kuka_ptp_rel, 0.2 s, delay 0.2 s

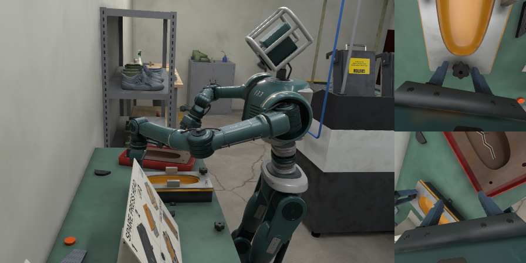R joints 75 45 -82 129 -124 84 115, 416 -113 165, 41 13 -90, -45 -84 -32, 80. L joints 74 16 -77 61 -108 88 40, 579 109 94, 1 -1 -100, 4 100 0, 54. Torso joints 479. Base. Camera 379 1345 697, -2 -95 -31, -100 0 6

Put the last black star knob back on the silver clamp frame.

R: PTP_REL {A1 0.03, A2 -0.10, A3 0.00, A4 -0.05, A5 0.02, A6 0.06, A7 0.02}
L: PTP_REL {A1 0.91, A2 2.95, A3 1.00, A4 5.51, A5 0.98, A6 2.76, A7 5.04}
